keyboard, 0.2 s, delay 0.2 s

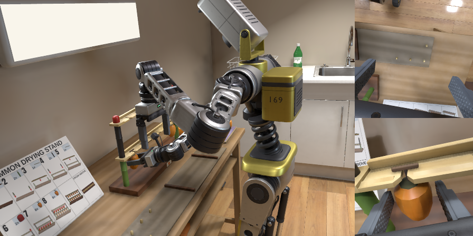R -249 590 1256, -92 24 32, 33 0 94, 62. L -98 358 907, 0 100 0, -51 0 -86, 110. Base. Camera 1489, -3 31 95, 100 9 0

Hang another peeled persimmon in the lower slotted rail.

R> d28 r4
